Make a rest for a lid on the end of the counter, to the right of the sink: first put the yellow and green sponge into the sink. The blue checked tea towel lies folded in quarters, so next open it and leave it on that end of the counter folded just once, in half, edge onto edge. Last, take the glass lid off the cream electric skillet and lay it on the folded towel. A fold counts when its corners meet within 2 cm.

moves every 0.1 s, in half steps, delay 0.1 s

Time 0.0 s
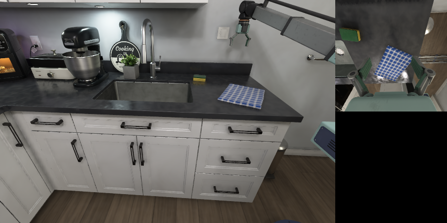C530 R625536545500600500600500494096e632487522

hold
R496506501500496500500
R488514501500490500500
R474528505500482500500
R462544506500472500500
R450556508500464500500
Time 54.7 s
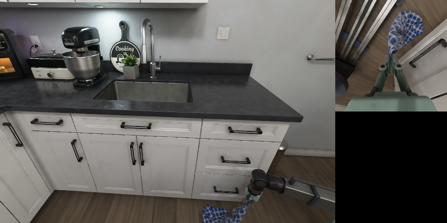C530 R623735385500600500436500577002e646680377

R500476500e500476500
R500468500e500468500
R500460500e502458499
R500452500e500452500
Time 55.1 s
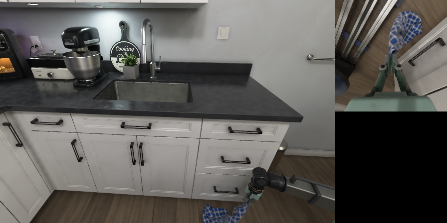C530 R623731385500600500436500577002e646677377

R500444500e502444499
R500438500e500440500
R500440500e502440499
R500440500e499440498
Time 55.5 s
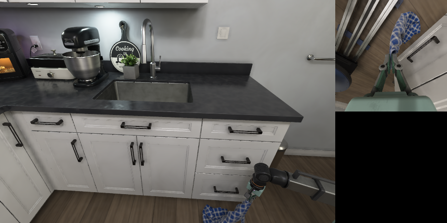C530 R623722385500600500436500577002e647669377

R500442500e500442500
R500440500e499440498
R500442500e499442498
R500442500e499442498
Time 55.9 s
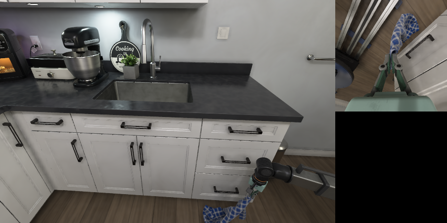C530 R623712385500600500436500577002e646659377

R500442500e499442498
R500442500e500442500
R500444500e500444500
R500444500e499444498
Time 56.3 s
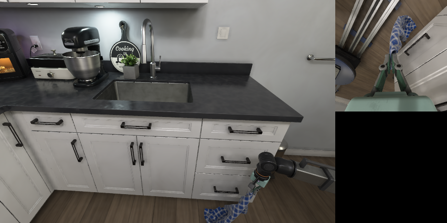C530 R623702385500600500436500577002e646649377

R500444500e499444498
R500442500e500442500
R500442500e499442498
R500442500e500442500
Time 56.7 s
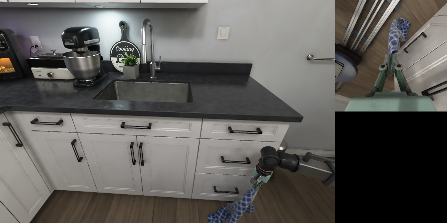C530 R623693385500600500436500577002e646640377

R500442500e500442500
R500440500e502440499
R500448500e500448500
R500452500e502450499
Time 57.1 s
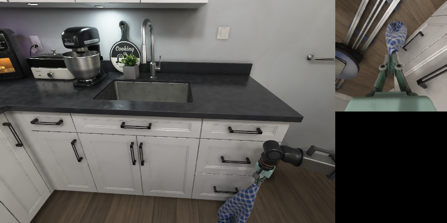C530 R623684385500600500436500577002e646631377

R500448500e501446498
R500442500e499442498
R500442500e500442500
R500442500e499442498
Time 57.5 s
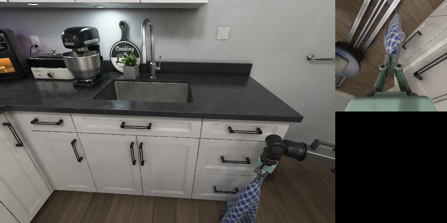C530 R623675385500600500436500577002e646622377

R500442500e499442498
R500444500e499444498
R500444500e499444498
R500444500e500444500
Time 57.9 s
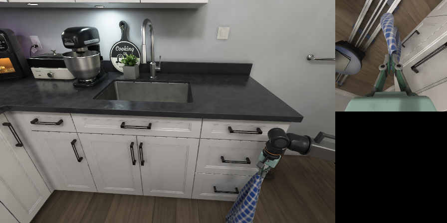C530 R623666385500600500436500577002e646613377

R500442500e500442500
R500442500e500442500
R500440500e500440500
R500440500e500440500
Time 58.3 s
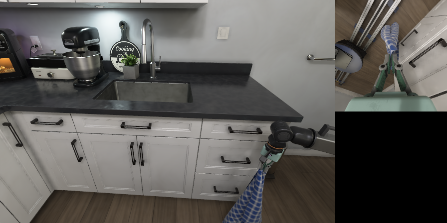C530 R623657385500600500436500577002e646604377

R500440500e502440499
R500450500e499450498
R500452500e501450498
R500448500e501446498
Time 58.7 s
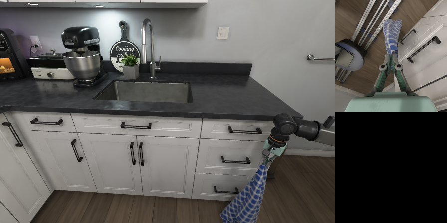C530 R623648385500600500436500577002e646595377

R500444500e502444499
R500450500e502450499
R500458500e502456499
R500464500e504460501
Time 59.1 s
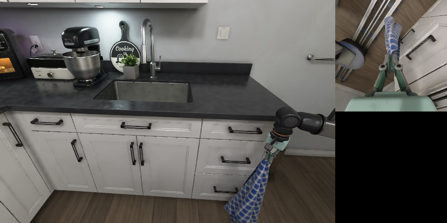C530 R623640385500600500436500577002e646586377

R500470500
R500480500e502478499
hold
hold
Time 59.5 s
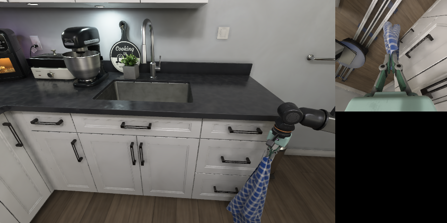C530 R623635385500600500436500577002e646581377

hold
hold
hold
hold
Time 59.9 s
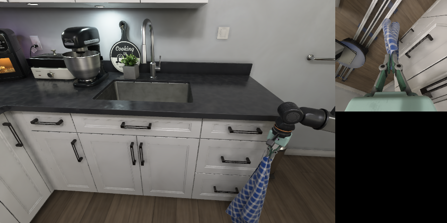C530 R623635385500600500436500577002e646581377

hold
R500496500
R500490500e504488499
R500480500e502478499
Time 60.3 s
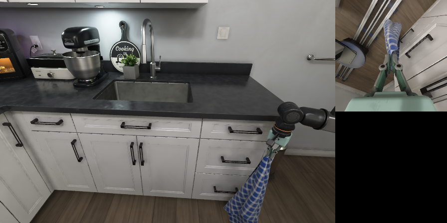C530 R623635385500600500436500577002e646580377

R500466500e501464498
R500452500e502452499
R502442499e502444499
R502440499e502442499
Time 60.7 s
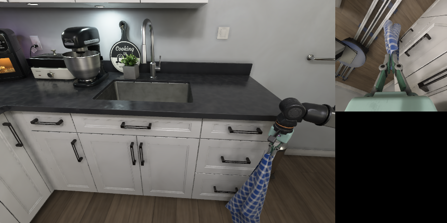C530 R623629385500600500436500577002e646576377

R500442500e502442499
R500448500e500448500
R500448500e500448500
R500450500e500450500
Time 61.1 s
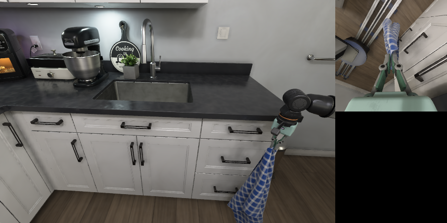C530 R623620385500600500436500577002e647567377

R500448500e500448500
R500448500e500448500
R500448500e500448500
R500446500e499446498
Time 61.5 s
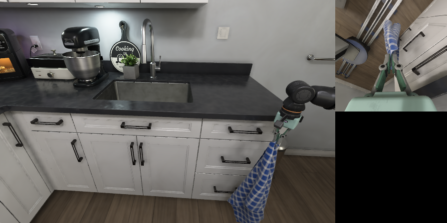C530 R623612385500600500436500577002e647558377

R500444500e500444500
R500446500e499446498
R500448500e502446499
R500446500e500446500
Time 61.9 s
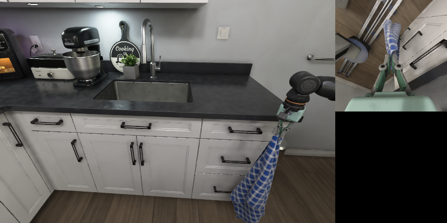C530 R623603385500600500436500577002e647550377

R500446500e500446500
R500446500e499446498
R500446500e500446500
R500444500e500444500
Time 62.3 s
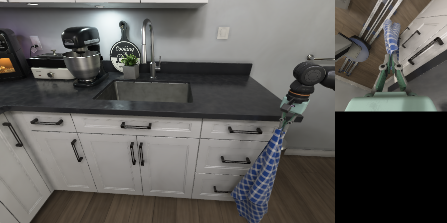C530 R623594385500600500436500577002e647541377

R500448500e499446498
R500456500e502454499
R500470500e502468499
R500484500e502482499
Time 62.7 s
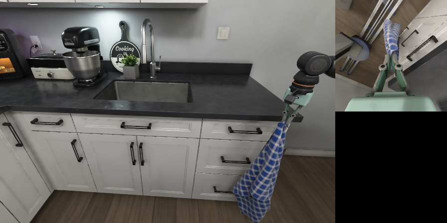C530 R623586385500600500436500577002e647532377

hold
hold
hold
hold
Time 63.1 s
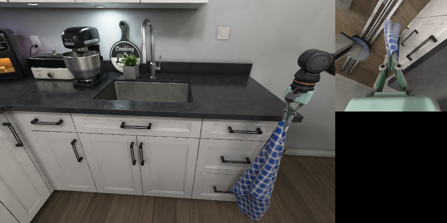C530 R623585385500600500436500577002e647531377

hold
hold
hold
hold
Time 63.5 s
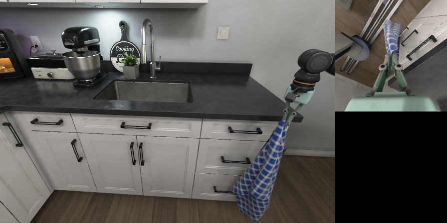C530 R623585385500600500436500577002e647530377

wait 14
R500498500500518500500
R500498500500536500500
R500498500500554500500
R500500500500564500500
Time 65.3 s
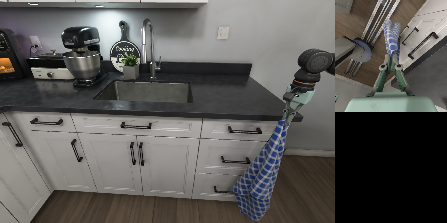C530 R623585385500600500444500583002e647530377

R500500500500572500500
R500500500500580500500
R500500500500586500500
R500500500500592500500
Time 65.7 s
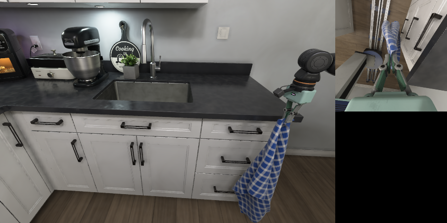C530 R623585385500600500482500598002e647530377

R500500500500596500500
R500500500500600500500
R500498500500604500500
R500498500500608500500
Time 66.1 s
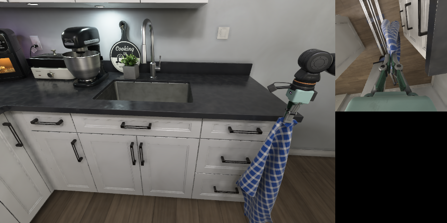C530 R623585385500600500535500594002e647530377

R500498500500610500500
R500500500500612500500
R500500500500612500500
R500500500500614500500
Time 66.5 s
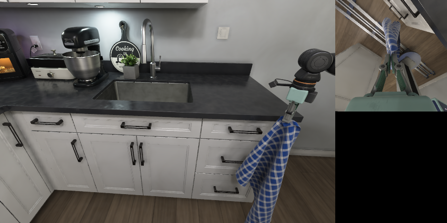C530 R623585385500600500582500557002e647530377

R500500500500612500500
R500500500500612500500
R500500500500608500500
R500500500500606500500
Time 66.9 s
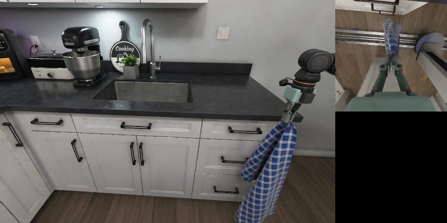C530 R623585385500600500600500498002e647530377

R500500500500602500500
R500500500500600500500
R500498500500594500500
R500498500500590500500
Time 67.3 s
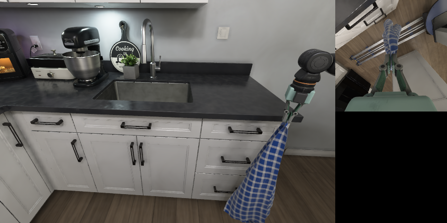C530 R623585385500600500583500444002e647530377

R500498500500582500500
R500500500500576500500
R500500500500568500500
R500500500500560500500
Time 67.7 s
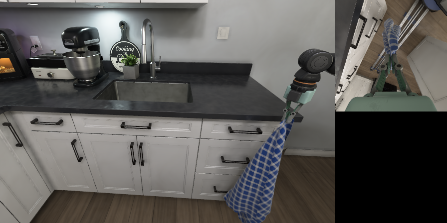C530 R623585385500600500549500413002e647530377

R500500500500540500500
R500500500500522500500
hold
hold
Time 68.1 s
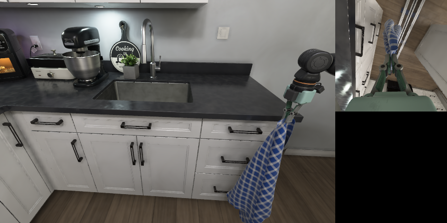C530 R623585385500600500529500404002e647530377

hold
hold
hold
hold
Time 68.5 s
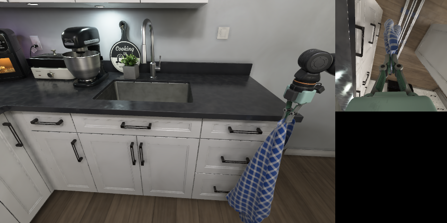C530 R623585385500600500528500404002e647530377

hold
hold
hold
hold
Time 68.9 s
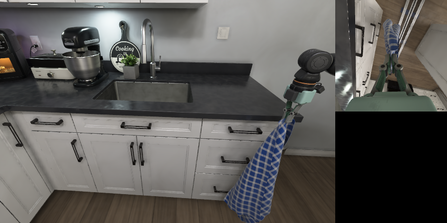C530 R623585385500600500529500404002e647530377

hold
hold
hold
hold
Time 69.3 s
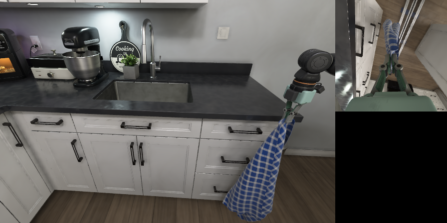C530 R623585385500600500529500404002e647530377

hold
hold
hold
hold
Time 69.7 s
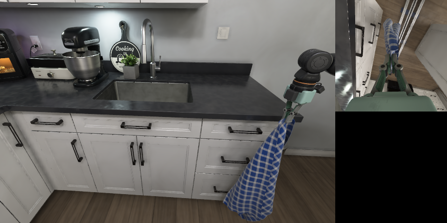C530 R623585385500600500529500404002e647530377

hold
hold
hold
hold
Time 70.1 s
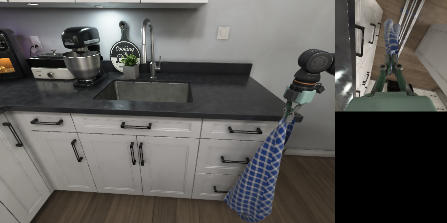C530 R623585385500600500529500404002e647530377

hold
hold
hold
hold
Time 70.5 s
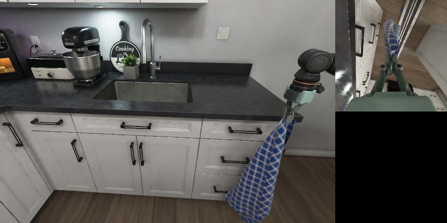C530 R623585385500600500529500404002e647530377

hold
hold
hold
hold
hold
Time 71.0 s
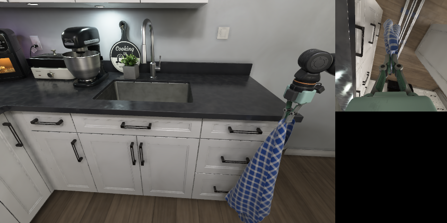C530 R623585385500600500529500404002e647530377

hold
hold
hold
hold
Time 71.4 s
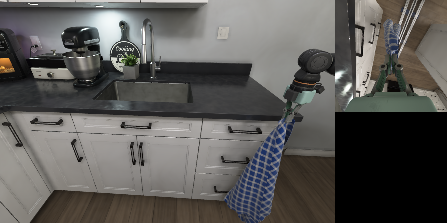C530 R623585385500600500529500404002e647530377

hold
hold
hold
hold
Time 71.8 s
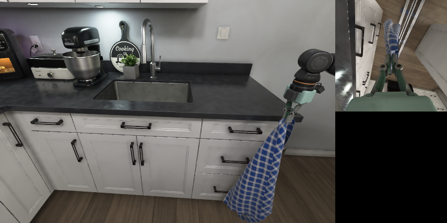C530 R623585385500600500529500404002e647530377

hold
hold
R496500516
R489500536
R480502568
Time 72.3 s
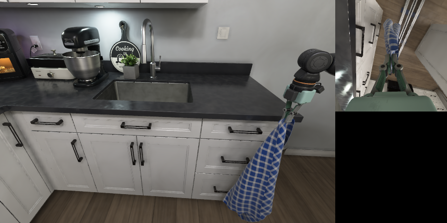C530 R623585386500600500529500404002e646530377

R472502593
R467504611
R465504618
R464504622
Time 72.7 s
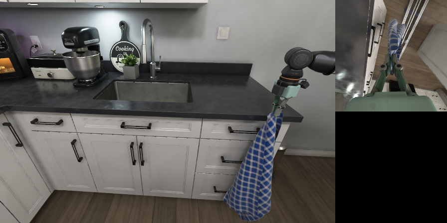C530 R618585401500600500529500404002e642531389

R464504622
R464504622
R464504622
R462504623
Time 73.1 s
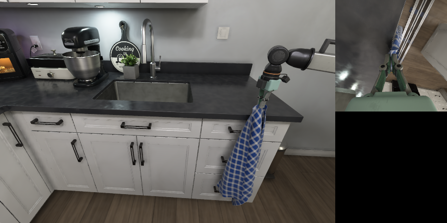C530 R613586420500600500529500404002e635531407

R462504623
R461504621
R462504623
R462504623
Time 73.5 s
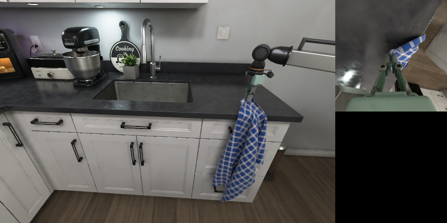C530 R606587440500600500529500404002e628532425

R460506623
R460506623
R461506621
R463504620
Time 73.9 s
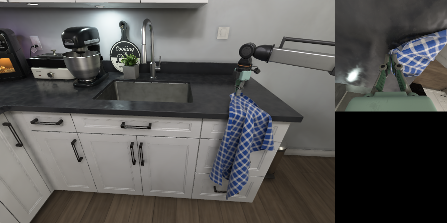C530 R600588460500600500529500404002e621532443

R466504614
R469502596
R476502575
R486502546
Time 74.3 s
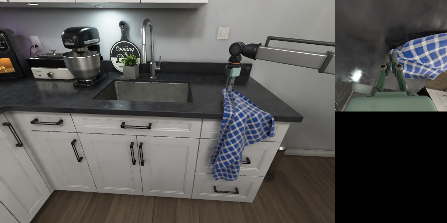C530 R595588478500600500529500404002e615533461

R494500523
hold
hold
hold
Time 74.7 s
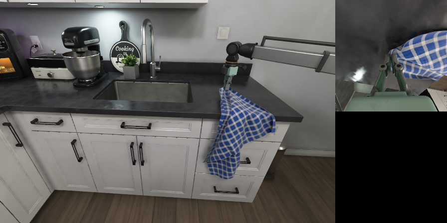C530 R593588482500600500529500404002e613533466

hold
hold
hold
hold
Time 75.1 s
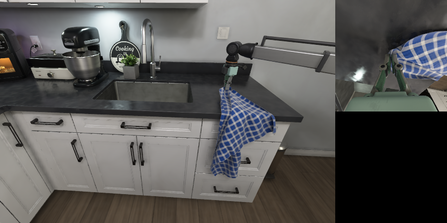C530 R593588482500600500529500404002e613533466

hold
B500501500
R502500499 B500502500
R504500499 B500502500
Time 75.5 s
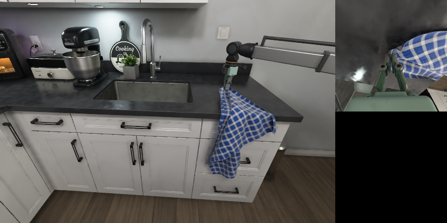C530 R593588482500600500529500404002e613533466

R506500500 B500503500
R510500499 B500504500
R511500501 B500505500
R512502499 B500505500
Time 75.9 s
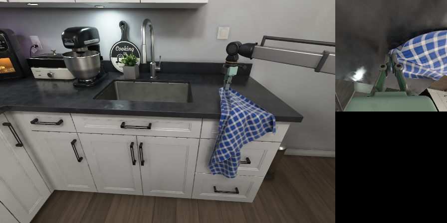C530 R593588482500600500529500404002e612533466

R515500500 B500505500
R516500500 B500506500
R518500499 B500508500
R520500498 B500509500
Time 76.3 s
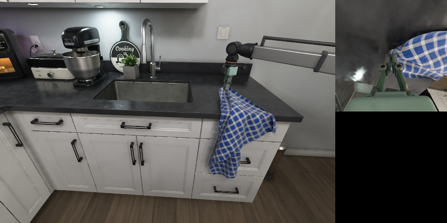C530 R593588482500600500529500404002e612533466

R520500498 B500509500
R523500500 B500509500
R525500499 B500510500
R527500499 B500511500
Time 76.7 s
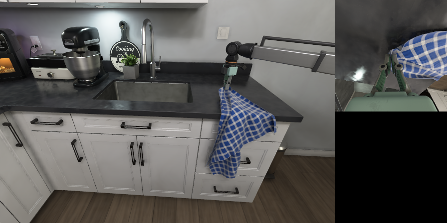C530 R593588482500600500529500404002e612533466

R529500498 B500512500
R531500498 B500512500
R533500499 B500513500
R533500499 B500513500
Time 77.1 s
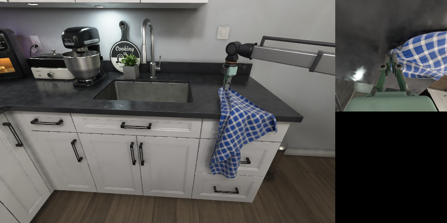C530 R593588482500600500529500404002e612533466

R535500498 B500514500
R535500498 B500514500
R537500498 B500515500
R539500497 B500515500
